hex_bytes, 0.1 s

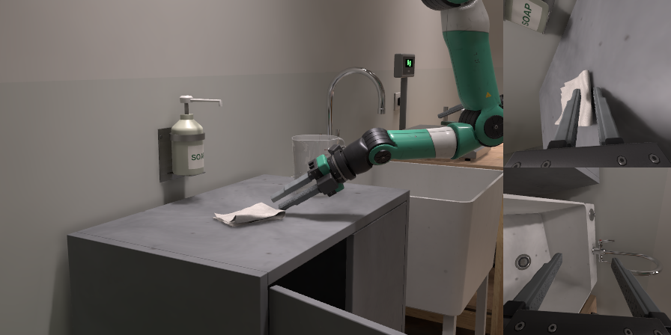R 560 186 1661, -76 43 49, -27 -89 36, 80. L 61 296 1253, -83 53 20, 56 76 33, 20. Base. Camera 325, 0 17 99, 100 1 0

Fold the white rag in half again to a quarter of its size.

8008008008008008000008227F47D47CB7FE7DAC02800800800
